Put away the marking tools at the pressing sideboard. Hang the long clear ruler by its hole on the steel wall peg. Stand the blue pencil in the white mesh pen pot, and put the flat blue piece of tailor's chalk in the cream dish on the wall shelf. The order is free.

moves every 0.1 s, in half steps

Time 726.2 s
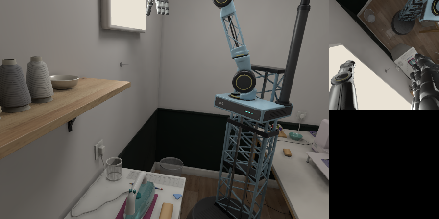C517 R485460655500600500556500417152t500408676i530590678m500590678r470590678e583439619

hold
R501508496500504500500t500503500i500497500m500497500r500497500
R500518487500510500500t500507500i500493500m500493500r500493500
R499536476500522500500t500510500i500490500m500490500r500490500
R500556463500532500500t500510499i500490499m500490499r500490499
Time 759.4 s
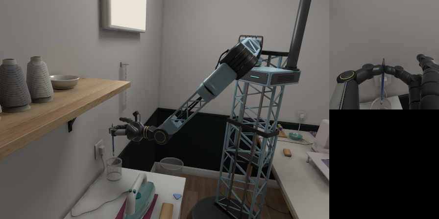C517 R442615529407510535536510593000t500486658i530595676m500509660r470606672e578518489

hold
hold
hold
R499508502
R499518502
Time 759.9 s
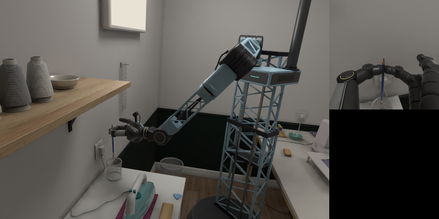C517 R442616528407510535536510593000t500486658i530595676m500509660r470606672e578518489

R500532500e495528506
R500544500e492538509
R502556501e492548512
R500564500e490552515
R500566500e484552518
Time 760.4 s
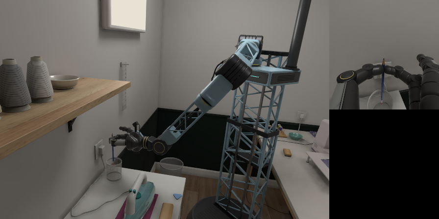C517 R442630528407510535536510593000t500486658i530595676m500509660r470606672e576529492

R500562500e487548518
R500552500e496542515
R500544503498500499500
R502534501
R500522500
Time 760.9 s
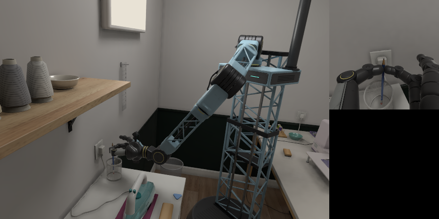C517 R442642528407510535536510593000t500486658i530595676m500509660r470606672e573540496

R500514500
R500508500
R500504500
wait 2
Rt500504498m500492496
Rt500498504i500504498m500501505r500505497
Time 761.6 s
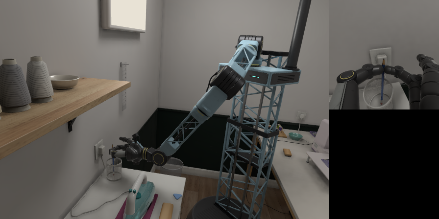C517 R442644528407510535536510593000t500486658i530595676m500509660r470606672e572541497

Rt500472519i500514493m500528519r500505496
Rt500440522i500517491m500555523r500512491
Rt500433513i500520487m500569513r500509493
Rt500447501i500516489m500552500r500511491
Rt500470495i500513490m500528495r500509492
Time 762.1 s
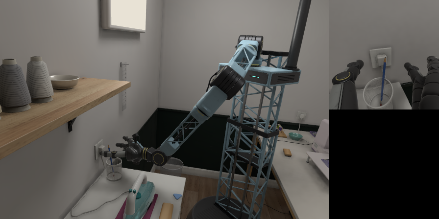C517 R442644528407511535536510593130t500422680i530617663m500576683r470618663e572541497

Rm500514495r500507494
Rt500494498
hold
R503500500t500499499m500499500
R512496495t500504499m500495500
